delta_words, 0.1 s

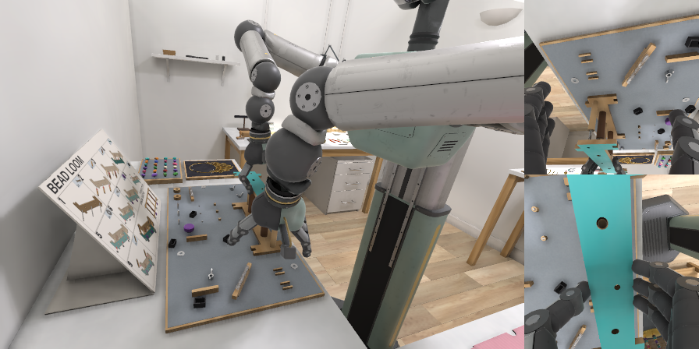R 23 315 685, 9 100 3, 95 -9 30, 44, tips 0 -31 145, 23 30 146, 0 30 147, -23 31 147. L 43 308 421, -4 91 41, -100 0 -8, 126, tips 0 76 145, 23 -74 147, 0 -74 147, -23 -74 147. Camera 456, 3 37 93, 100 -9 0

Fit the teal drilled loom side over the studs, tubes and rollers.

R right 1 down 1 near 1 tipnear 1 close 15t500510498i500494499m500495499r500495499 L right 0
